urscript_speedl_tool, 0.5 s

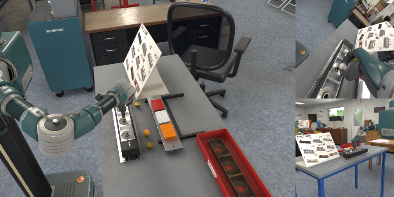R -153 738 840, 0 100 0, -21 0 98, 18, tips 15 31 124, 23 65 125, 5 63 125, -10 42 56, -22 42 51. Base. Camera 828, -3 62 79, 100 5 0

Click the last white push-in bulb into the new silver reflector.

speedl(in_tool([0.000, 0.001, 0.027, 0.00, 0.00, 0.00]), a=5)
rq_move(247)
set_thumb([0.000, 0.016, -0.008])
set_index([-0.001, -0.011, -0.002])
set_middle([0.000, -0.008, -0.004])
set_ring([0.000, 0.000, 0.000])
set_little([0.000, 0.000, 0.000])
set_base([0.000, 0.000, 0.000])
